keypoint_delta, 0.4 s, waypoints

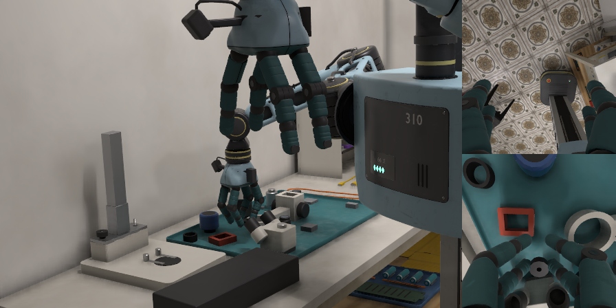R -2 505 1688, 0 100 0, 75 0 66, 15, tips 18 -16 132, 19 15 131, -19 18 132, -19 -17 132. L 35 137 771, 0 100 0, -47 0 88, 112, tips 19 66 131, 19 -66 131, -19 -66 131, -19 66 131. Base. Camera 567, -1 20 98, 100 5 0

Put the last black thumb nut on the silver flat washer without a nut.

R476487496511501497490501503t500501500i500500500m500485494r500515494 B500500500
